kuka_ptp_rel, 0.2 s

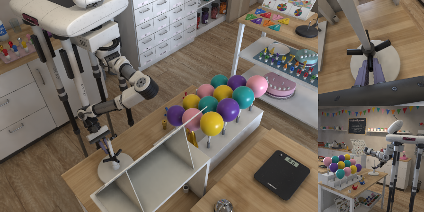R joints 10 99 118 138 134 100 38, 485 -318 887, 70 -13 -70, -19 -98 -1, 11. Torso joints 686. Base. Camera 1250 -767 2004, -47 54 -70, 78 63 -5

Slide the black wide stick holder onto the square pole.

PTP_REL {A1 0.15, A2 -0.04, A3 0.14, A4 0.00, A5 0.19, A6 0.19, A7 -0.24}
GRIP(36.2)
